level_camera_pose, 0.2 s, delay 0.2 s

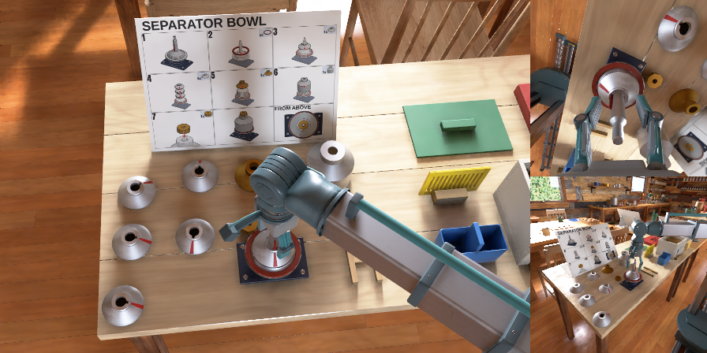R 42 1027 467, 0 100 0, -53 0 84, 56. Camera 1942, 2 86 50, 100 -2 0
R510757367500600500447500584056

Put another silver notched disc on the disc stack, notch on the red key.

R504735369
